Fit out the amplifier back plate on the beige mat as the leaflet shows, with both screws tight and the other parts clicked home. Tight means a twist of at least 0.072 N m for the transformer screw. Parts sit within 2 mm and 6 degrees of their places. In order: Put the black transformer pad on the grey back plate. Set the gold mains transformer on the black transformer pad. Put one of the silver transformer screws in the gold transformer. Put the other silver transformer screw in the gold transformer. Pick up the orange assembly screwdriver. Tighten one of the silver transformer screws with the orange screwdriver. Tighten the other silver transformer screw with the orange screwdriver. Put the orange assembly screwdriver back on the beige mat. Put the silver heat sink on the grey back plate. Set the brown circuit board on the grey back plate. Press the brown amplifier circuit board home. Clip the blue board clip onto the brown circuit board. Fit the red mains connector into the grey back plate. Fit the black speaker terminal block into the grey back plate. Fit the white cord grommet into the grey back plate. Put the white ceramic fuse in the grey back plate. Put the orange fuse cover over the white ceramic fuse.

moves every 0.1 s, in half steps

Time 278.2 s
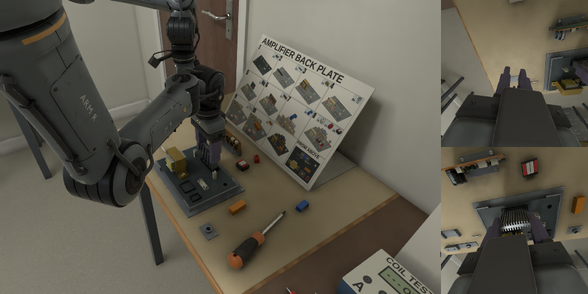C539 R493643416501600501555500416059e460580335 L474630468499600501523501403020e405549485

hold
R503502500
R500504500
hold
R499502498
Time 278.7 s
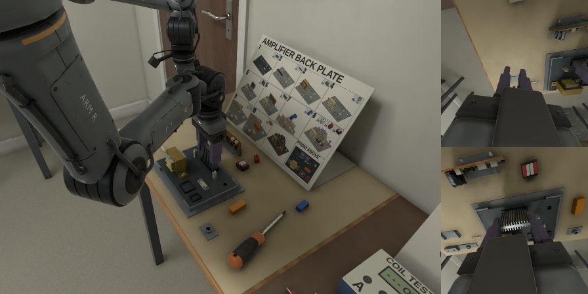C539 R494644416501600501555500416059e460580335 L474630468499600501523501403020e405549485

R499504498
hold
hold
R498500501
R500502500
R500502500
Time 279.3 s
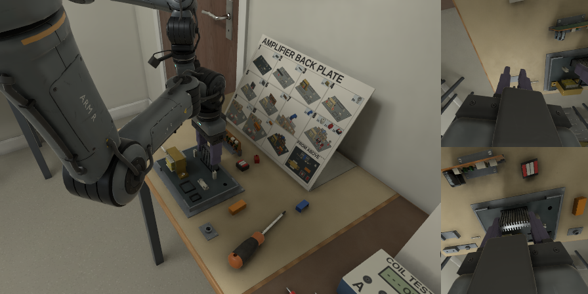C539 R494645416501600501555500416059e460580335 L474630468499600501523501403020e405549485

R500502500
R500502500
R500502500
hold
hold
R500500500
R500502500
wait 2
R500504500
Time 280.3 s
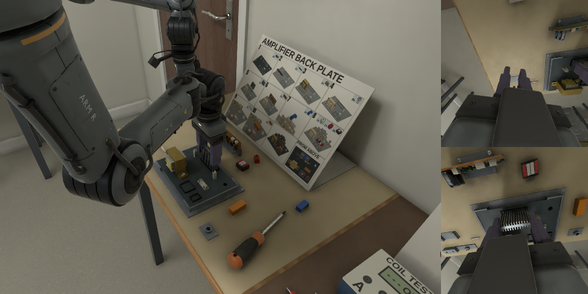C539 R494645416501600501555500416059e460580336 L474630468499600501523501403020e405549485

hold
hold
R500504500
hold
R500500500
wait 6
R499500498
R499502498
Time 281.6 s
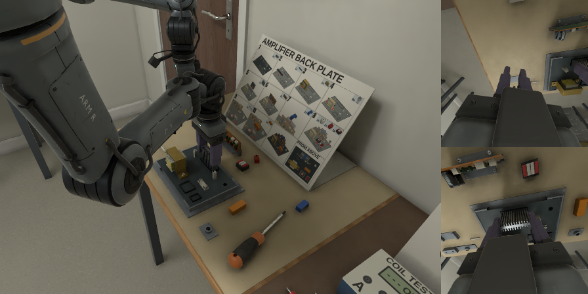C539 R494646416501600501555500416059e460580336 L474630468499600501523501403020e405549485

hold
R500504500
hold
R499506498
hold
R500508500
hold
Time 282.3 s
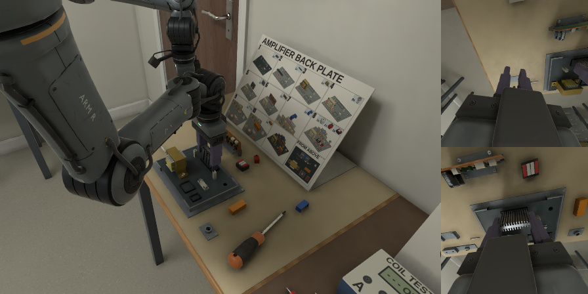C539 R494646416501600501555500416059e460580336 L474630468499600501523501403020e405549485

R499510498
hold
R499512498
R499514498
R500516500
hold
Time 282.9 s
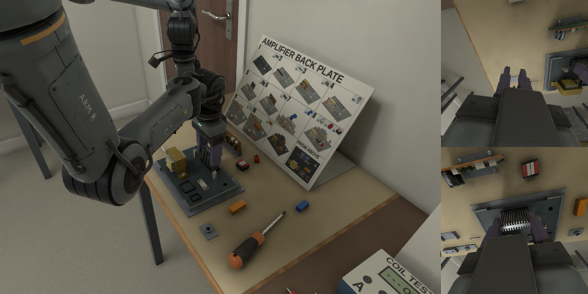C539 R494646416501600501555500416059e460580336 L474630468499600501523501403020e405549485

R500500500
hold
hold
hold
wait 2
R502498499
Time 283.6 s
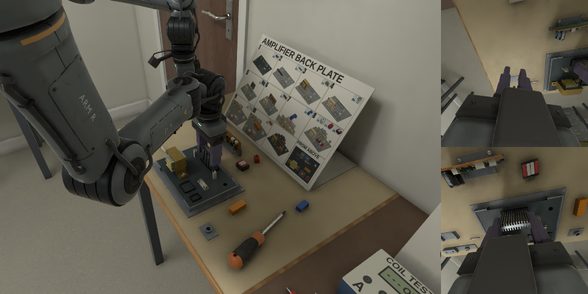C539 R494646416501600501555500416059e460580336 L474630468499600501523501403020e405549485

hold
R502496499
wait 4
R500500500
hold
hold
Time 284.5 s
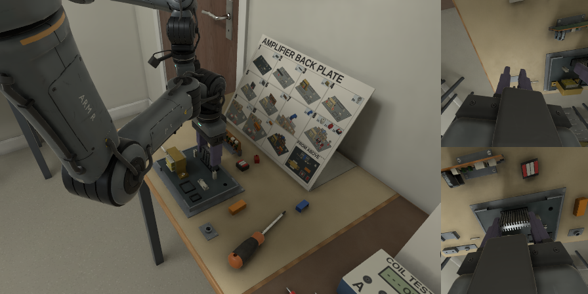C539 R494646416501600501555500416059e460580336 L474630468499600501523501403020e405549485

hold
R500500500500500500515
hold
hold
hold
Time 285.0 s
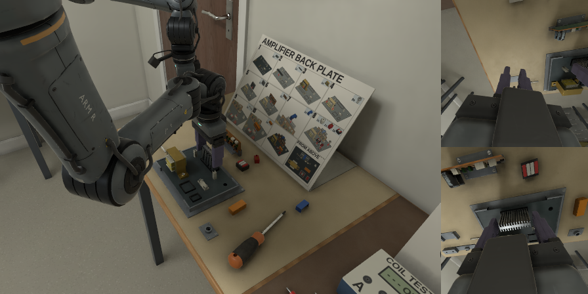C539 R494646416501600501555500416074e460580336 L474630468499600501523501403020e405549485

hold
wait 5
R500484500
R500472500
R500480500
R500494500
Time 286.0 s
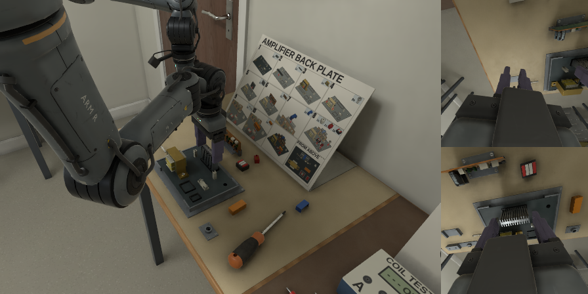C539 R494642416501600501555501416074e461580335 L474630468499600501523501403020e405549485

Re501502492
hold
hold
R501494502501498502460
R504480505500494500460
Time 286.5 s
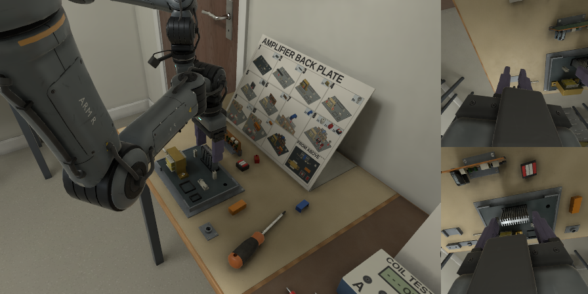C539 R494641416501600501555501417074e461580334 L474630468499600501523501403020e405549485

R505470506500488500460
R507480508500478500500
R508492509500472500460
R508498512500470500472
R509500513500468500500
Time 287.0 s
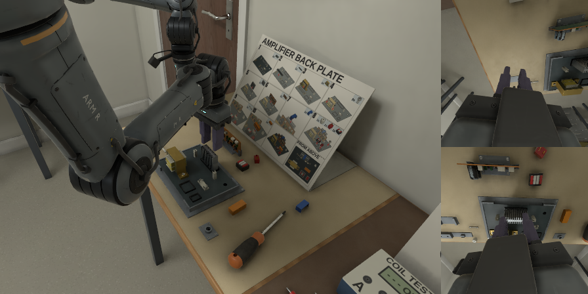C539 R496637419500600501574501433034e462580336 L474630468499600501523501403020e405549485

R508500515500468500500
R506500516500468500500
R506500516500470500500
R509500513500470500500
R511502512500468500500
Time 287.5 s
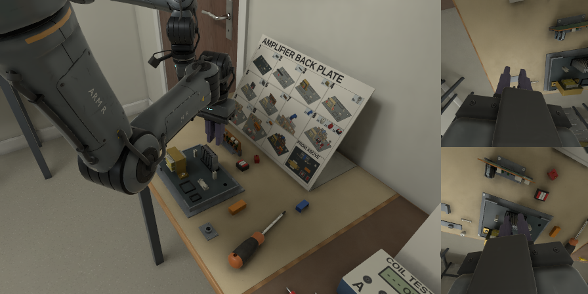C539 R499637423500600501591501458016e464579340 L474630468499600501523501403020e405549485

R510500515500468500500
R509498516500470500500
R508498515501470502500e513492518
R509500513501470502500
R512500514500470500500
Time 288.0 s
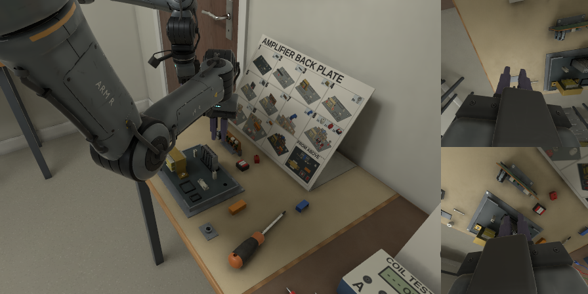C539 R502637428499600501599501487016e467576345 L475630468499600501523501403020e405549485

R508500515500468500500
R508500515500468500500
R508500515500470500500
R508498515500470500500e519488518
R508498515500468500500e521488518
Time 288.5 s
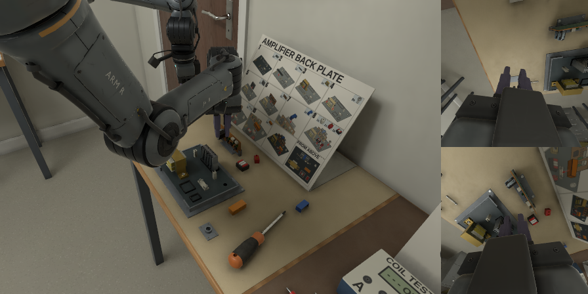C539 R504637432499600501598501517016e472574350 L474630468499600501523501403020e405549485

R509498513501468502500e520488517
R508500512501470502500e516488515
R506502513500470500500
R508502515500470500500
R509504516500470500500
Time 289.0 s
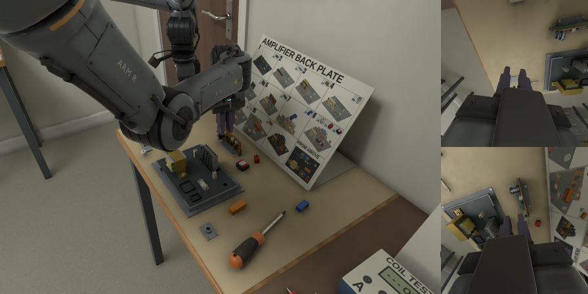C539 R506637437498600501589501546016e477570355 L474630468499600501523501403020e405549485

R513510521500476500500
R515516527500484500500
R515520527
R511520519502498499500
R505512509
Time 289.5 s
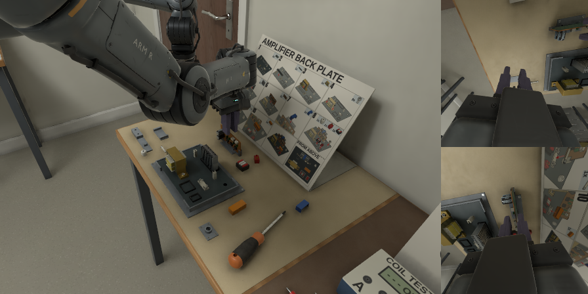C539 R510642443499600501584501555016e484564362 L474630468499600501523501403020e405549485

R501504502
R501500502
hold
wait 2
R500504500
R500508500
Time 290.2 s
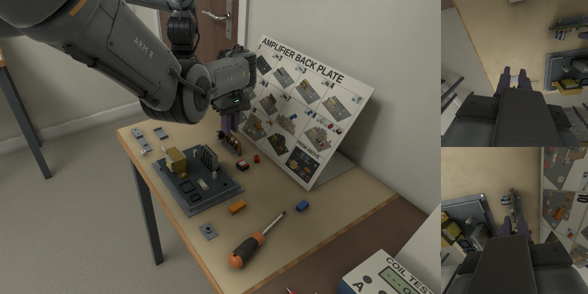C539 R510642443499600501584500555016e484563362 L474630468499600501523501403020e405549485

R502508499
R502508499
R500506500
R498504501
R500504500
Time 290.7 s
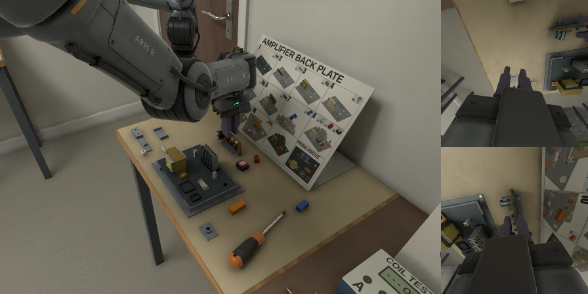C539 R510644443499600501584500555016e484563363 L474630468499600501523501403020e405549485

hold
R502502499
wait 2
R500500500500500500493
hold
R501500502
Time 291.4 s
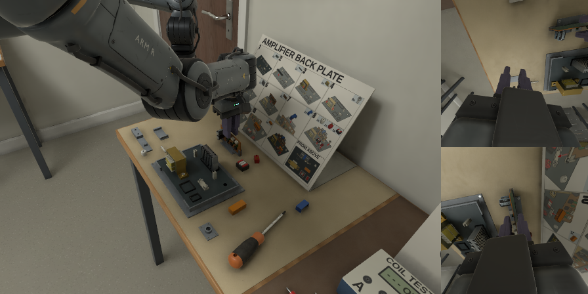C539 R510645443499600501584500555010e485562363 L474630468499600501523501403020e405549485

hold
R501500502500500500497
hold
R501500502500500500497
hold
hold
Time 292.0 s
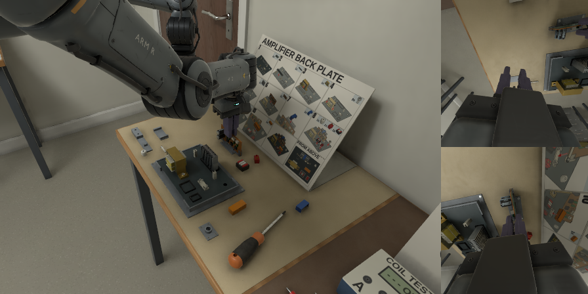C539 R510645443498600501584501554008e485562363 L474630468499600501523501403020e405549485

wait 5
R501500502502498499506
hold
hold
hold
hold
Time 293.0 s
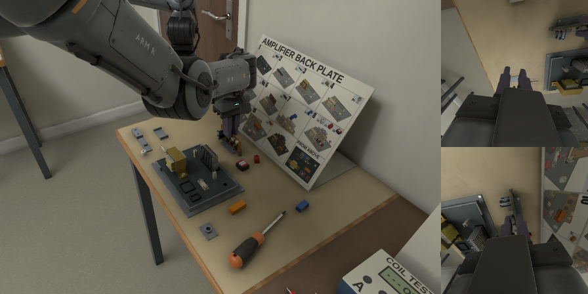C539 R510645443499600501584501555014e485562363 L474630468499600501523501403020e405549485

hold
hold
R498498501
hold
R500498500
R500500500500500500494
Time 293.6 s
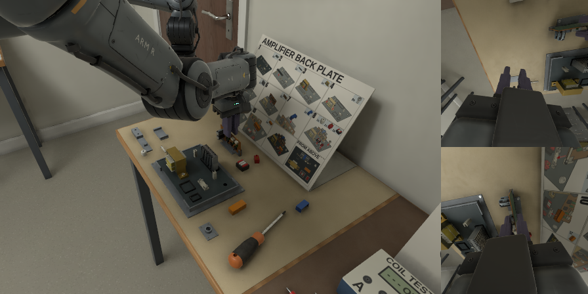C539 R510644443499600501584500555014e485562363 L474630468499600501523501403020e405549485

R500500500
hold
hold
R500500500500500500497
hold
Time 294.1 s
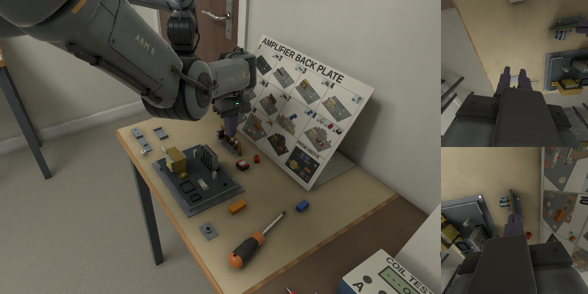C539 R510644443499600501584500555001e485562363 L474630468499600501523501403020e405549485

hold
hold
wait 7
Re515488508
Re526478514
Re526474517
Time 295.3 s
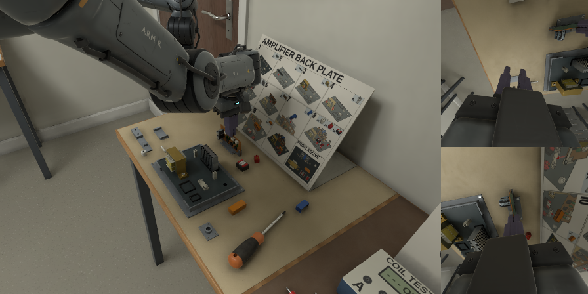C539 R510644443499600502584500555001e487560364 L474630468499600501523501403020e405549485

Re526470520
Re524468521
Re520468523
Re515468524
Re512468526
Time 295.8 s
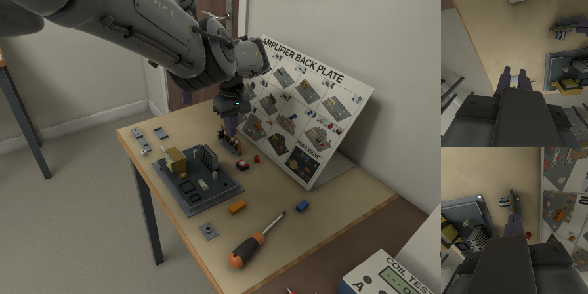C539 R510644443499600502584500555001e493552370 L474630468499600501523501403020e405549485

Re510468526
Re505470524
Re501472523
Re499476523
Re496478522
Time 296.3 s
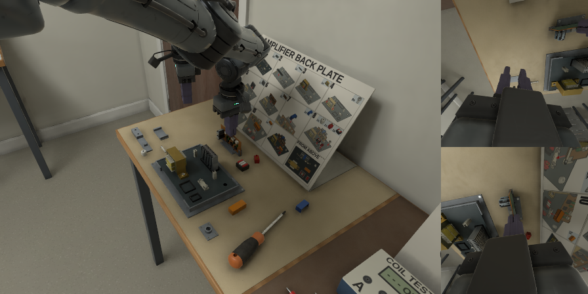C539 R510644443499600502584500555001e495544376 L474630468499600501523501403020e405549485

Re494480521
Re493482519
hold
Re493486514
hold
